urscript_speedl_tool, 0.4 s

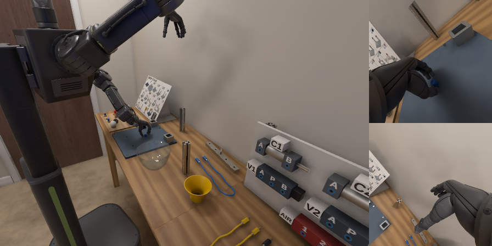R -58 8 966, 0 100 0, 69 0 72, 81, tips 13 -10 103, 18 89 104, 3 89 105, -11 90 102, -24 88 86. L -234 565 996, 6 100 7, -67 9 -74, 29, tips 12 -19 104, 20 -60 105, 5 -61 105, -9 -35 51, -18 -33 47. Base. Camera 590, 1 44 90, 100 -2 0

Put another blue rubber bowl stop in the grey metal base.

speedl(in_tool([0.000, 0.000, 0.000, 0.00, 0.00, 0.00]), a=5) # right
rq_move(0) # right
set_thumb([0.000, 0.000, 0.000]) # right
set_index([0.000, 0.000, 0.000]) # right
set_middle([0.000, 0.000, 0.000]) # right
set_ring([0.000, 0.000, 0.000]) # right
set_little([0.000, 0.000, 0.000]) # right
speedl(in_tool([-0.002, -0.003, -0.014, 0.00, 0.00, 0.00]), a=5) # left
rq_move(164) # left
set_thumb([0.000, 0.000, 0.000]) # left
set_index([0.000, 0.000, 0.000]) # left
set_middle([0.000, 0.000, 0.000]) # left
set_ring([0.000, 0.004, 0.009]) # left
set_little([0.001, 0.000, 0.003]) # left
set_base([0.000, 0.000, 0.000])
